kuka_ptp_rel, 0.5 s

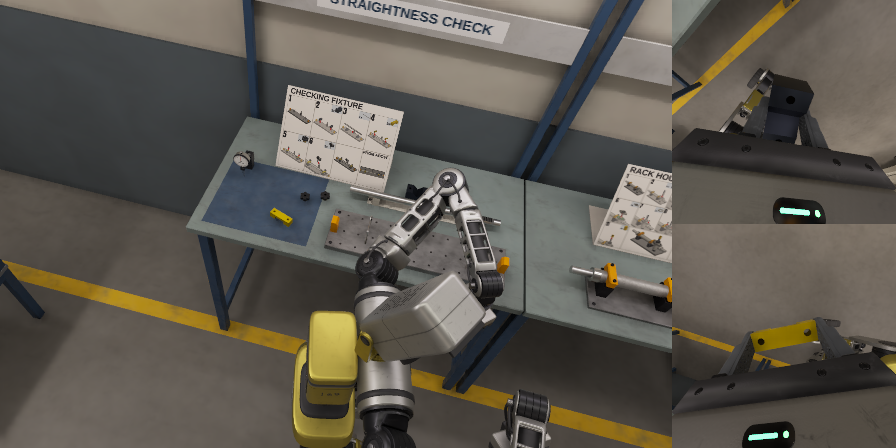R joints 140 50 -113 126 -67 102 -37, 326 -241 214, 9 -32 -94, -96 -27 0, 80. L joints 126 43 -103 130 -62 83 -69, 294 126 164, 0 0 -100, 48 -88 0, 40. Torso joints 371. Base. Camera -148 -469 1348, 7 61 -79, 100 0 8

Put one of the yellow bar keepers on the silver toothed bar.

R: PTP_REL {A1 0.01, A2 -0.06, A3 0.02, A4 -0.01, A5 0.03, A6 0.00, A7 0.04}
R: GRIP(69.5)
L: PTP_REL {A1 0.01, A2 0.05, A3 0.02, A4 -0.06, A5 0.03, A6 0.06, A7 -0.09}
L: GRIP(29.8)
SET_base({forward 54.7, left 8.5, turn_left 17.41})
